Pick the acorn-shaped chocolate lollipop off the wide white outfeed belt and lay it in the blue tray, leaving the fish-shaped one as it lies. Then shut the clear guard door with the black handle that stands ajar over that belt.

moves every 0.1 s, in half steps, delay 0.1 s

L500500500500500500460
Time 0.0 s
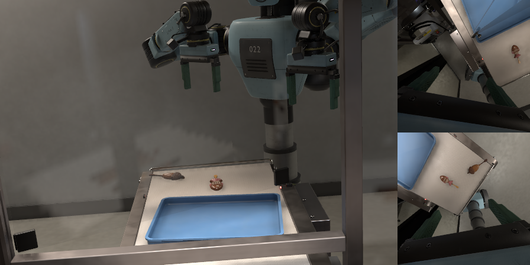C515 R498571638500600500430500571110e466546699 L566576578500600500430500571110e634513608

R501498513e490496508 L506512509499502504460
R503494531e477486521 L517528521498508511466e544540505
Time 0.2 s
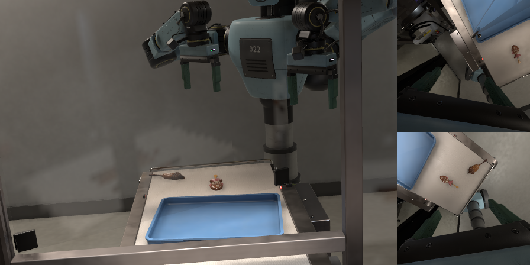C515 R498571639500600500430500571110e466546699 L566576579500600500430500571095e634513608

R507486555e464472536 L522546536495512518500e570580510
R510480579e454458551 L523564552494516523500
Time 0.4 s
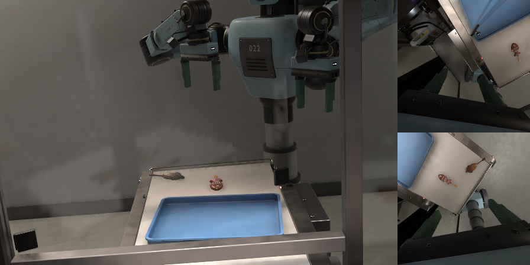C515 R499570643500600500430500571110e463544701 L569580581495600499433497574068e639516609

R510474590e454436563 L508570560496520528500
R508476592e458430571 L486576568499522531500
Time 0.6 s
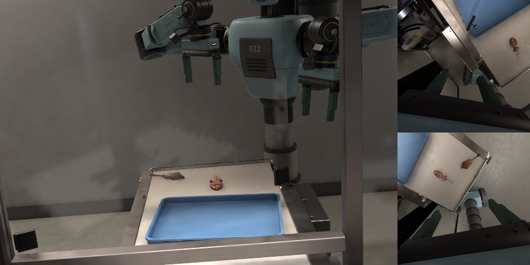C515 R500567655500600499430500571110e456536710 L571589589482598497440491580068e652539611

R506480581e470436564 L466576569502522530500e522674524
R505484558e481448550 L450572565504520529500
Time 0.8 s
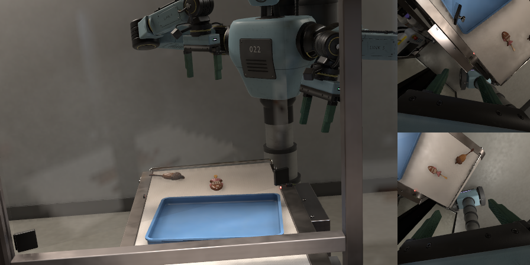C515 R501565662499600499430500571110e454533714 L568595595472596499447486583068e654550612

R503490535e492466531 L438568564503522528500
L427562562501522527500e487552506
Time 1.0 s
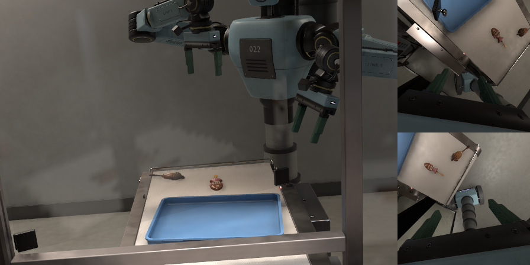C515 R501564668500600499430500571110e451527720 L562603602462593503455479587068e655564615

R501498503 L419548554498524525500e466566497
L407532549493526522500e443584491
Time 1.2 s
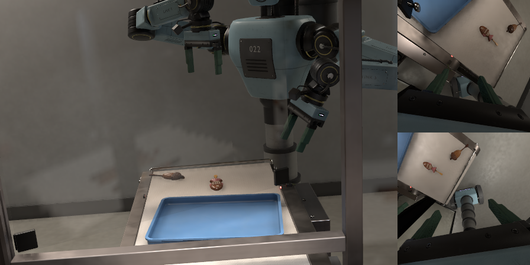C515 R501563669500600500430500571110e451525721 L554610609454589506465475590068e654569616

R500500500 L403514541486526514500e413592486
L400498532481526504500
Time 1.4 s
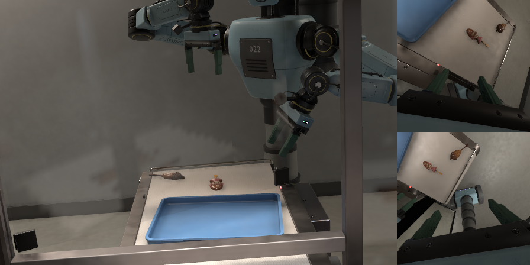C515 R501563668500600500430500571110e451525721 L544613614448585508477477594068e648578615

L397496528480528494500
L396500527483528486500
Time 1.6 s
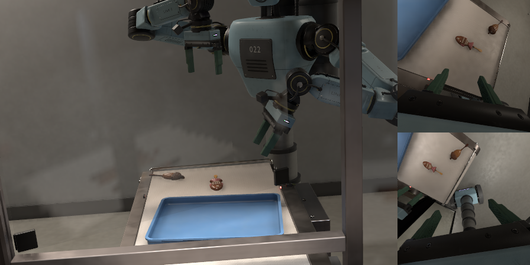C515 R501563669500600500430500571110e451525721 L532612618449586507487484598068e635588612

L399510529489526481500
L402518536494524479500
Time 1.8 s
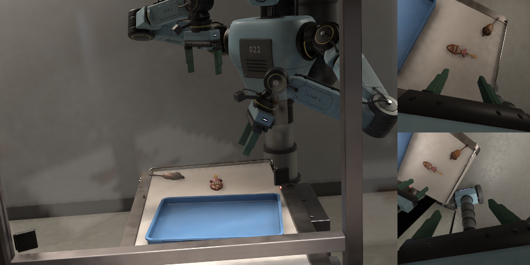C515 R501563668500600500430500571110e451525721 L521613621455589507496491599068e618593610

L405524538496524481500
L405524535495526482500
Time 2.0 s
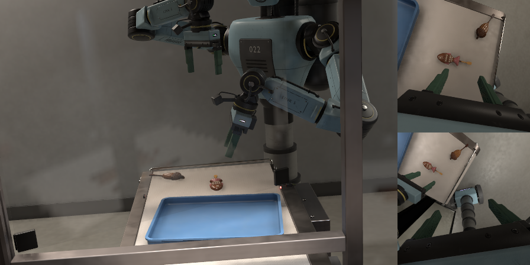C515 R501563669500600500430500571110e451525721 L510615625463593509505492600068e602595609

L406524533494526484500
L404522532492528487500
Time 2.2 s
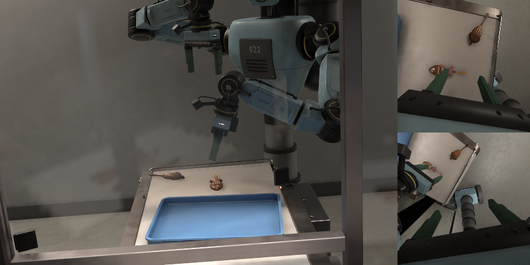C515 R501563668500600500430500571110e451525721 L500618629471595511515494599068e587594610

L404518530491528489500
L403514527489528491500
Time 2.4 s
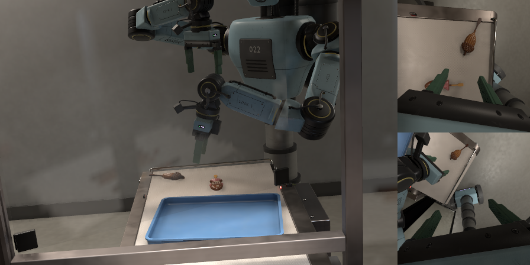C515 R501563669500600500430500571110e451525721 L486621633479597510528496596068e568591615

L416512521490524493500
L437508516493518496500
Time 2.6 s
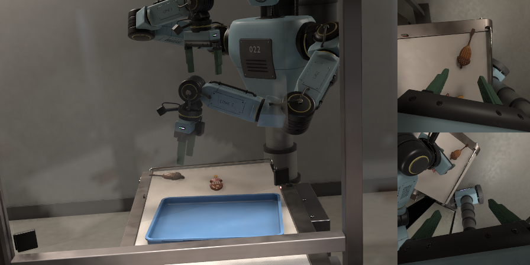C515 R501563668500600500430500571110e451525721 L479622635482598508535499594068e562588617

L463504509497510498500
L484502502
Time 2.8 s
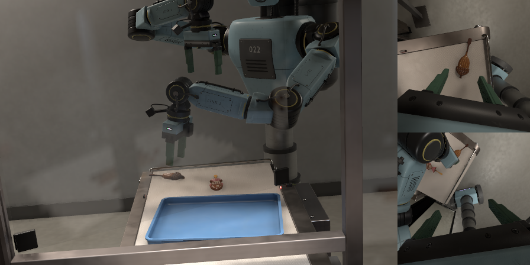C515 R501563669500600500430500571110e451525721 L473622637484599507541500591068e555585621

hold
hold
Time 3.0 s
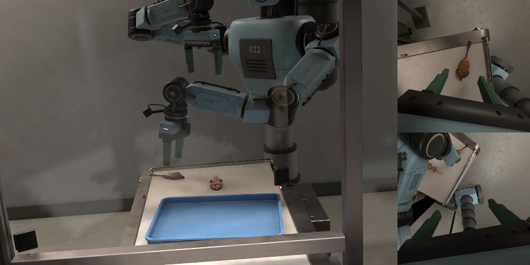C515 R501563669500600500430500571110e451525721 L472623637485599507541500591068e552584623

hold
L500514500
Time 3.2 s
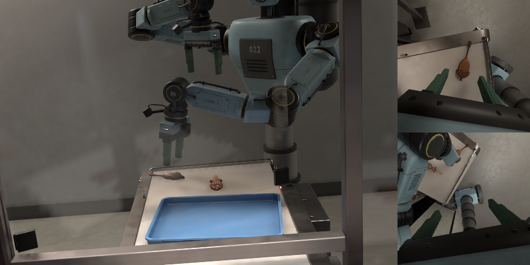C515 R501563669500600500430500571110e451525721 L472623637484599507541500591068e553584622

L498530499
L498544499
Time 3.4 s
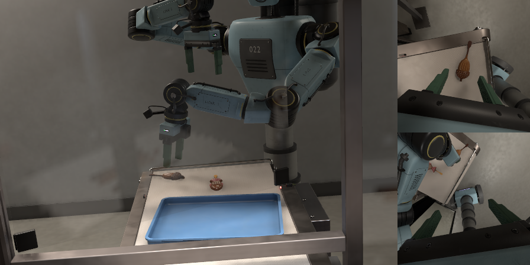C515 R501563669500600500430500571110e451525721 L472625637484599507541500591068e553585623

L500548500
L500540500
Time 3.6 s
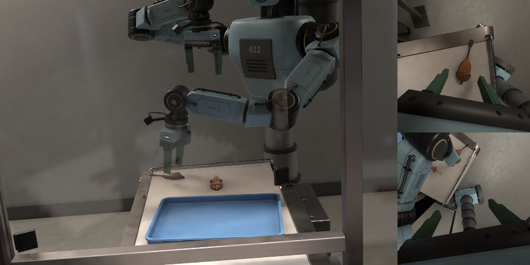C515 R501563668500600500430500571110e451525721 L472630637484599507541500591068e553587623

L500530500
L500516500
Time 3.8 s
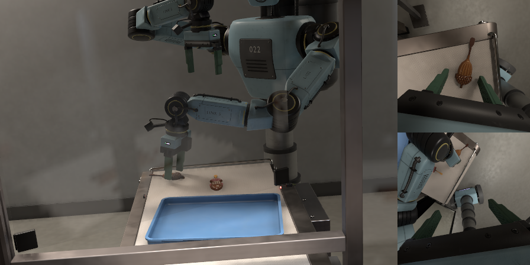C515 R501563669500600500430500571110e451525721 L472634637484598507541500591068e554588624

hold
hold
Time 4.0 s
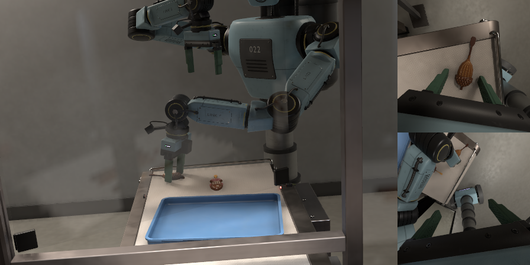C515 R501563669500600500430500571110e451525721 L472635637484598507541500591068e554589625

L499500502500500500467
hold
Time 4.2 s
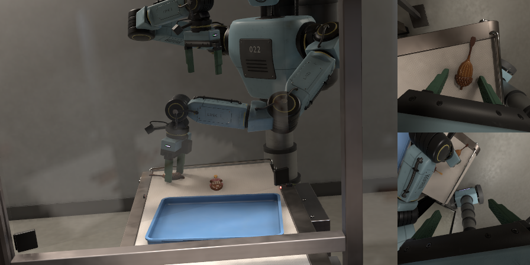C515 R501563669500600500430500571110e451525721 L472635637484598507541500591067e554589625

hold
hold
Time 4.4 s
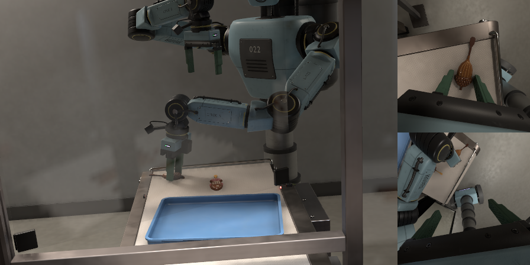C515 R501563669500600500430500571110e451525721 L472635637484599507541500591041e554589625

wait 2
L500496500
L500476500
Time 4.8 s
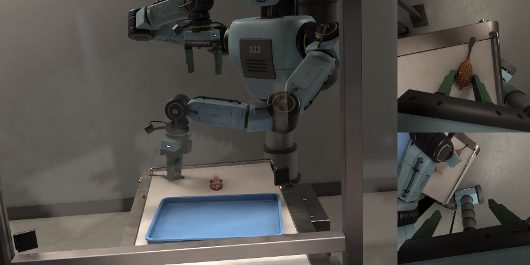C515 R501563669500600500430500571110e451525721 L472635637484599507541500591041e554589625

L503456495500498500500
L508448474500490500500
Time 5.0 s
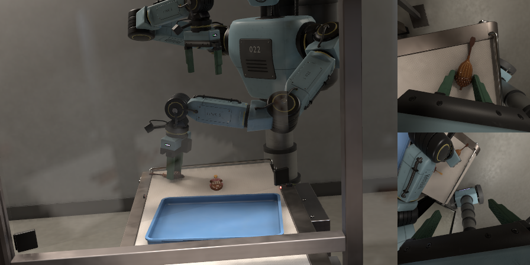C515 R501563668500600500430500571110e451525721 L471633637484598507541500591041e554588624

L514450449500480500500
L520472427500472500500
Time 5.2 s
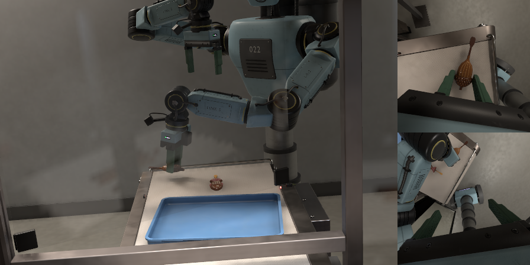C515 R501563669500600500430500571110e451525721 L472627634484598506538500592041e554586623

L524492413500468500500
L527504405500464500500
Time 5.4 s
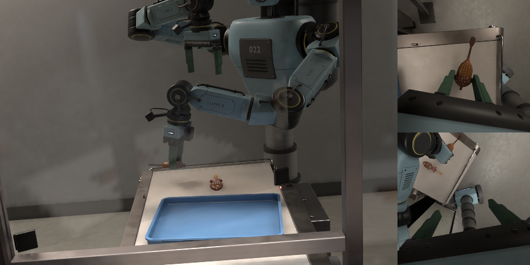C515 R501563669500600500430500571110e451525721 L475624624483598504525500597041e558585618

L525504404500464500500
L526504402500464500500
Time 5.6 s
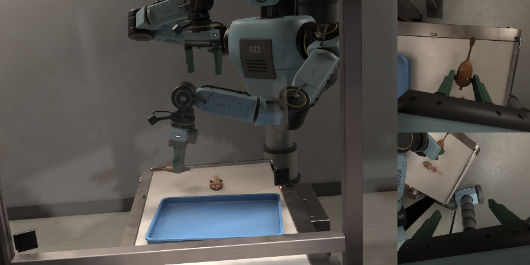C515 R501563669500600500430500571110e451525721 L477624617483598503515500599041e560585617

L527502405500464500500
L528502403500464500500
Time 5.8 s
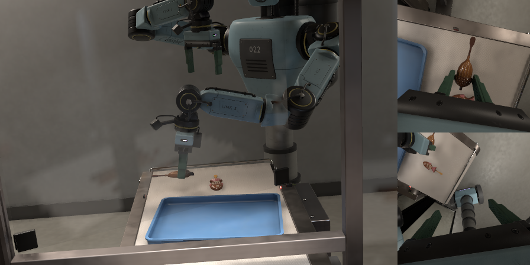C515 R501563669500600500430500571110e451525721 L480624606483598501502500600041e563584614

L526502402498464499500
L525504404498464499500
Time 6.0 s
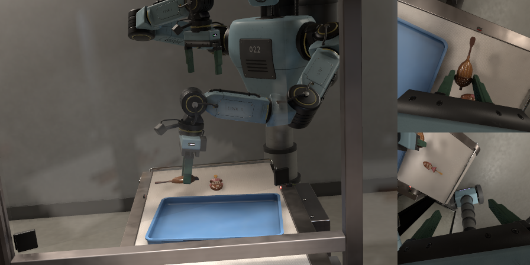C515 R501563669500600500430500571110e451525721 L483625595483598498488499599041e565583612

L525502404499462502500
L525502408499464502500
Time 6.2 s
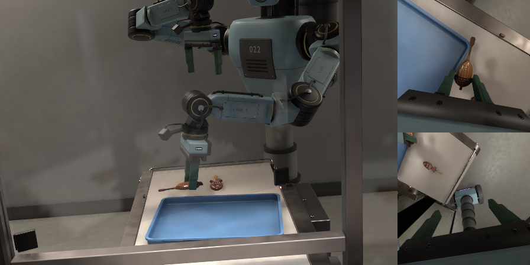C515 R501563668500600500430500571110e451525721 L486625584484599496474500597041e565580611

L524502413498466499500
L518502433498474499500
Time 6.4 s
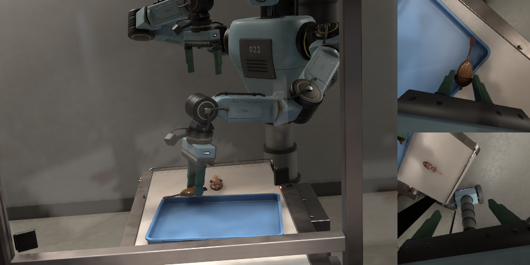C515 R501563668500600500430500571110e451525721 L489625574484598494461499592041e565578610

L511502454499482502500
L504502479
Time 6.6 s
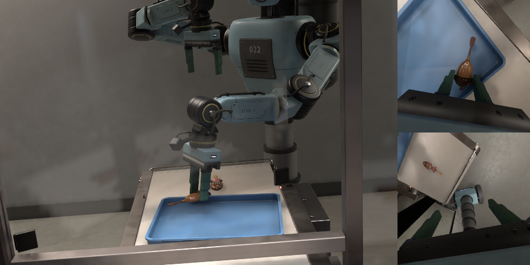C515 R501563668500600500430500571110e451525721 L491626566485599492451500587041e563575610

L502500494498498499500
hold
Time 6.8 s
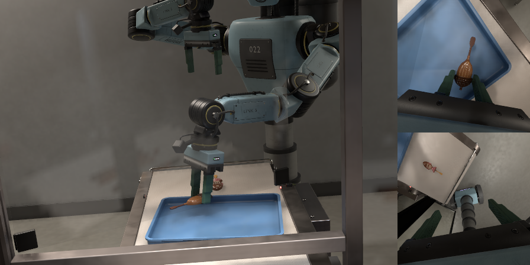C515 R501563668500600500430500571110e451525721 L492626563485598491448499585041e562574609

L499500502500500500500
hold
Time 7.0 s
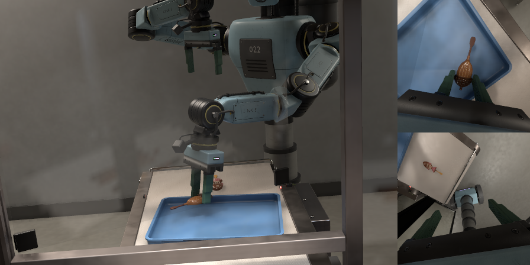C515 R501563669500600500430500571110e451525721 L492626563485598490448500585041e562574610

hold
L500510500
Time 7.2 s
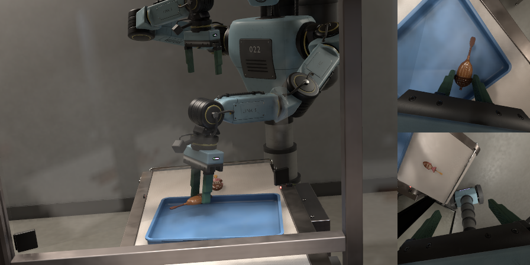C515 R501563668500600500430500571110e451525721 L492626563485598491448500585041e562574610

L500520500
L497526501
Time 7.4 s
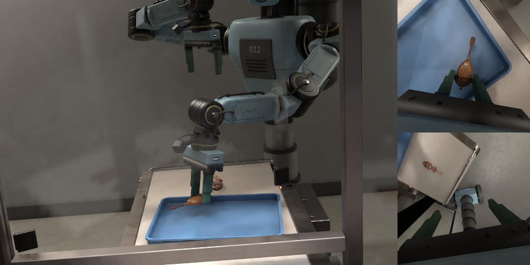C515 R501563669500600500430500571110e451525721 L492627563485598491448500585041e562575610

L497526501
L500524500
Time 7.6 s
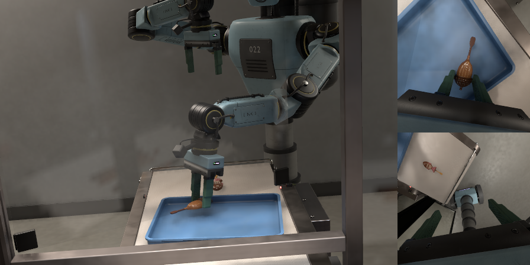C515 R501563668500600500430500571110e451525721 L491629563485598491448500585041e561575610

L501520498
L501512498
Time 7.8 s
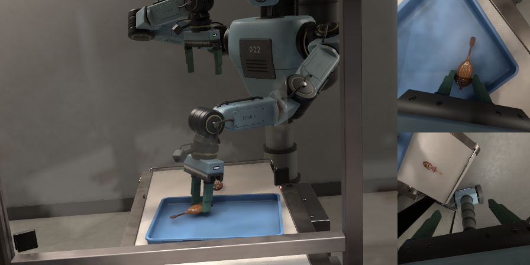C515 R501563669500600500430500571110e451525721 L491632563485598491448500585041e561576611

hold
hold
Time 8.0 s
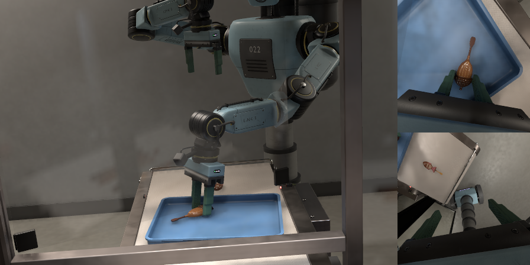C515 R501563668500600500430500571110e451525721 L492634563485598491448500585041e560576611

L499500502500500500514
L499500502500500500511
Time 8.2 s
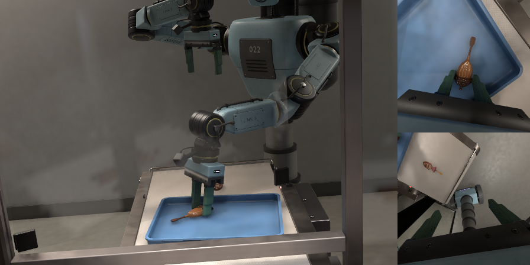C515 R501563669500600500430500571110e451525721 L491634563485598491448500585041e560576611

hold
hold
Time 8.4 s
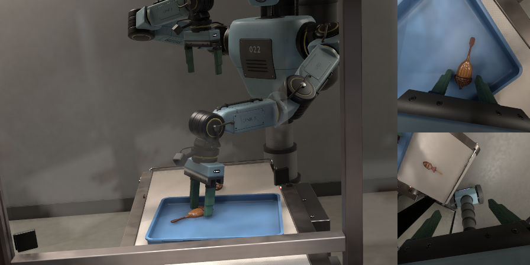C515 R501563669500600500430500571110e451525721 L491634563485598491448500585053e560576612

L500498500
L499478504
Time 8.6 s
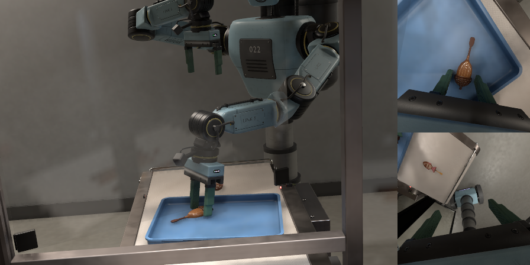C515 R501563669500600500430500571110e451525721 L491634563485598491448500585052e560576611

L502454508498500499500
L516442516491498496500e542502477
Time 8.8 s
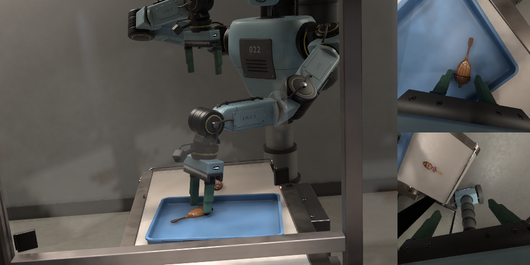C515 R501563668500600500430500571110e451525721 L491630564485598491448500585052e561576611

L532442524481496492500
L546458528475494491500
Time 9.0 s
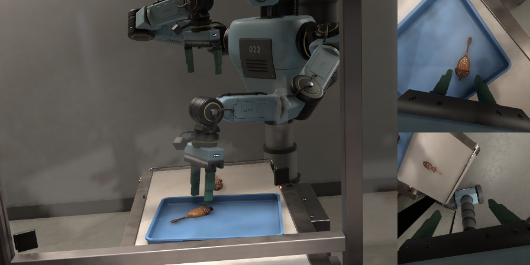C515 R501563669500600500430500571110e451525721 L493624566487598485447506585052e565576609

L553472528469494489500
L558482529467494488500
